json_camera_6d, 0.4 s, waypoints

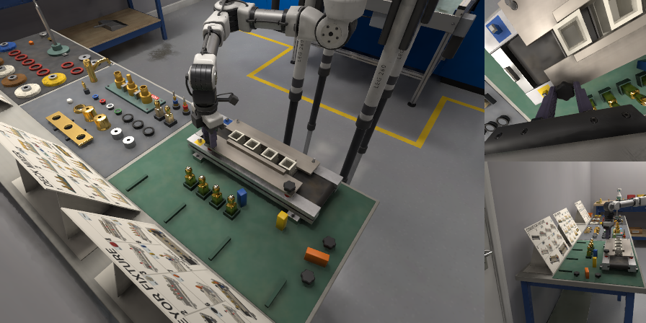R -104 -69 912, 0 68 73, 57 60 -56, 33. Base. Camera 715, 0 -69 -73
{"arm": {"position": [-0.104, -0.069, 0.912], "rotation": [0.820, -0.418, 0.392, 0.573, 0.598, -0.560], "gripper": 0.033}, "base": [0.000, 0.000, 0.000]}

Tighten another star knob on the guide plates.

{"arm": {"position": [-0.104, -0.069, 0.913], "rotation": [0.975, 0.161, -0.152, -0.222, 0.712, -0.666], "gripper": 0.026}, "base": [0.000, 0.000, 0.000]}
